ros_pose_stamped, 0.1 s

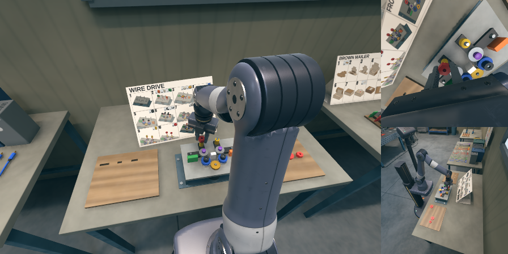R 461 14 133, 0 0 -100, -54 -84 0, 28. Base. Head -10 46. Camera 20 140 677, 69 -12 -72, -17 -99 0
pose: {position: {x: 0.4614, y: 0.0139, z: 0.1328}, orientation: {x: 0.959, y: -0.283, z: 0.000, w: 0.001}}
gripper: {position: 0.0278}
base: {forward: 0.0000, left: 0.0000, turn_left: 0.000}
head: {pan: -0.170, tilt: 0.802}

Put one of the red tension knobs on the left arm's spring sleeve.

pose: {position: {x: 0.4611, y: 0.0143, z: 0.1314}, orientation: {x: 0.862, y: -0.507, z: 0.000, w: 0.001}}
gripper: {position: 0.0011}
base: {forward: 0.0000, left: 0.0001, turn_left: 0.000}
